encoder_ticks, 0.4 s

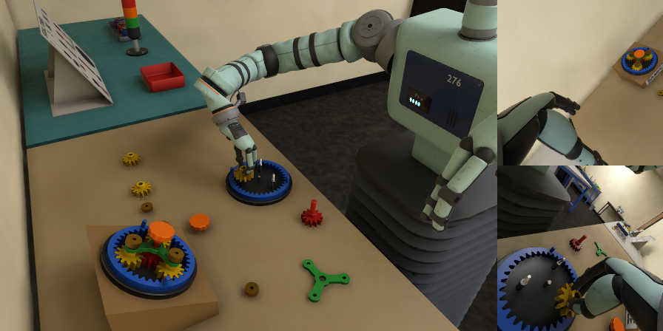R joints 50 56 -37 98 131 -96 -30, 449 -185 65, 0 0 -100, -19 98 0, 11, tips 13 27 104, 18 50 105, 4 52 105. L joints 87 94 -41 109 127 -109 75, 452 332 374, 0 0 -100, -100 0 0, 81, tips 13 10 103, 18 -89 104, 3 -90 105. Torso joints 265. Base. Camera 765 490 620, -35 -72 -60, -90 44 0
2612,2686,1624,3168,3537,954,1710,11,13,27,104,18,50,105,4,52,105,3034,3116,1583,3288,3498,811,2899,81,13,10,103,18,-89,104,3,-90,105,265,0,0,2048

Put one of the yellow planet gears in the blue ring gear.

2603,2678,1622,3160,3524,960,1698,0,14,37,102,17,44,103,4,47,103,3034,3116,1583,3288,3498,811,2899,81,13,10,103,18,-89,104,3,-90,105,265,0,0,2048
